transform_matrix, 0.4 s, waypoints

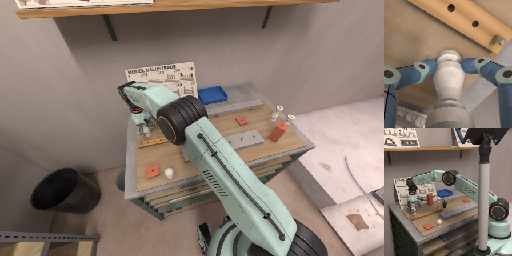R 573 327 62, 0 0 -100, -2 100 0, 35, tips 0 -24 146, 23 13 146, -22 13 146. Base. Head -14 50. Camera 47 192 646, 62 -16 -77, -24 -97 0
matrix: -1.000 -0.018 0.001 0.573 -0.018 1.000 -0.001 0.327 -0.001 -0.001 -1.000 0.062; gripper: 0.035; thumb: 0.000 -0.024 0.146; index: 0.023 0.013 0.146; middle: -0.022 0.013 0.146
base: 0.000 0.000 0.000
head: -0.244 0.872

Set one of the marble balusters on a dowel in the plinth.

matrix: -1.000 -0.018 0.001 0.557 -0.018 1.000 -0.001 0.315 -0.001 -0.001 -1.000 0.128; gripper: 0.020; thumb: 0.000 -0.017 0.144; index: 0.013 0.008 0.142; middle: -0.012 0.008 0.142
head: -0.244 0.873
